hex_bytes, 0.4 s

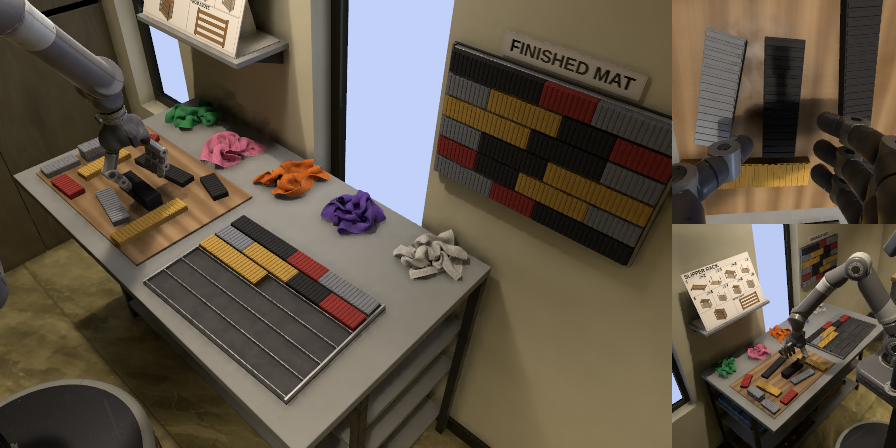R -502 855 1151, 8 99 8, 68 -11 72, 60, tips 0 -43 176, 30 40 178, 0 40 178, -30 41 178. Base. Camera 955, 0 66 75, 100 -1 0

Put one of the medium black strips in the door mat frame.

9827F482A8498048239AF800800800800800800800800800800800800800800800
